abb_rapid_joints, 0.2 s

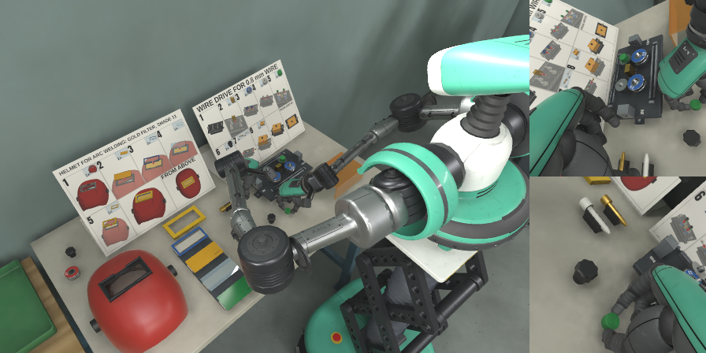R joints 64 -1 -103 85 26 -64 79, 373 191 15, -1 1 -100, 89 45 0, 8, tips 15 30 124, 15 63 125, 6 44 67, -9 40 59, -21 39 54. L joints 61 85 -73 110 104 -47 -37, 423 304 156, 0 1 -100, -60 80 0, 36, tips 15 -12 124, 15 -81 126, 6 -44 74, -10 -40 66, -21 -39 59. Torso joints 367. Base. Camera -219 730 1032, 55 -41 -73, -60 -80 0
T_ROB_R: MoveAbsJ [64.1,-0.9,-103.3,84.9,25.8,-63.9,79.1], vmax, fine, tool0;
T_ROB_R: g_MoveTo 8.3;
T_ROB_R: Set_thumb [14.5,30.2,124.0];
T_ROB_R: Set_index [15.4,63.2,125.0];
T_ROB_R: Set_middle [6.3,44.0,67.4];
T_ROB_R: Set_ring [-9.3,39.8,59.4];
T_ROB_R: Set_little [-21.2,39.0,53.6];
T_ROB_L: MoveAbsJ [61.4,84.5,-73.2,110.3,104.0,-46.9,-37.2], vmax, fine, tool0;
T_ROB_L: g_MoveTo 35.6;
T_ROB_L: Set_thumb [15.1,-12.1,124.3];
T_ROB_L: Set_index [15.1,-81.5,125.6];
T_ROB_L: Set_middle [6.3,-43.8,74.1];
T_ROB_L: Set_ring [-9.8,-40.1,66.1];
T_ROB_L: Set_little [-21.2,-38.6,59.2];
Set_torso [366.5];
Set_base [0.0,0.0,0.0];

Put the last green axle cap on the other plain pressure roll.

T_ROB_R: g_MoveTo 11.3;
T_ROB_R: Set_thumb [14.6,27.7,124.0];
T_ROB_R: Set_index [15.5,64.5,125.0];
T_ROB_R: Set_middle [6.2,44.1,67.8];
T_ROB_R: Set_ring [-9.4,39.8,59.7];
T_ROB_R: Set_little [-20.6,39.6,53.2];
T_ROB_L: Set_thumb [15.4,-12.8,124.2];
T_ROB_L: Set_index [15.1,-81.6,125.6];
T_ROB_L: Set_middle [6.3,-43.6,73.7];
T_ROB_L: Set_ring [-10.0,-40.4,65.7];
T_ROB_L: Set_little [-20.9,-38.6,59.2];
Set_base [0.0,-0.1,0.0];
